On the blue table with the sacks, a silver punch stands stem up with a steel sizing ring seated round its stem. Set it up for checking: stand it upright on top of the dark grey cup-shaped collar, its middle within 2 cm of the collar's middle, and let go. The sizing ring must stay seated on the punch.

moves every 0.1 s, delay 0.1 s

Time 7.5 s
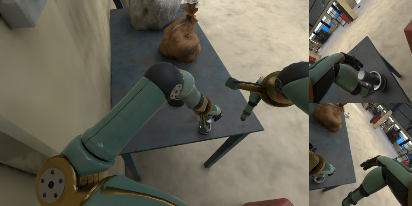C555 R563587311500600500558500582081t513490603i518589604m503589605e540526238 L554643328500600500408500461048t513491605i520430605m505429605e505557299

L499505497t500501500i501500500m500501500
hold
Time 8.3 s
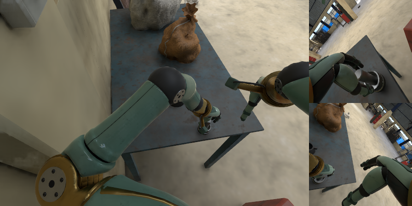C555 R563587311500600500558500582081t513490603i518589604m503589605e540526238 L554645328500600500408500461049t513491605i520430605m505430605e506558299

L498500496
hold
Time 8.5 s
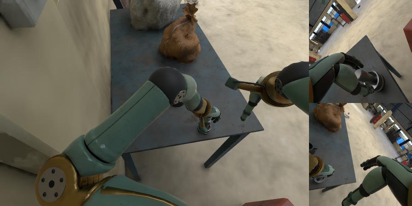C555 R563587311500600500558500582081t513490603i518589604m503589605e540526239 L554644328500600500408500461049t513491605i520430605m505430605e506558299

hold
hold
L499501498t500499500i500501500
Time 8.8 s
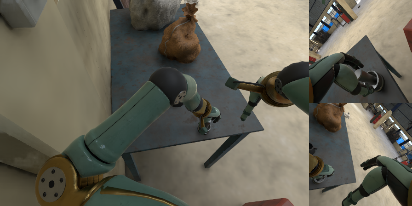C555 R563587311500600500558500582081t513490603i518589604m503589605e540526239 L554644328500600500408500461049t513491605i520430605m505430605e506558299

Lt500494500i500504500m500503500
L499500498t500497500
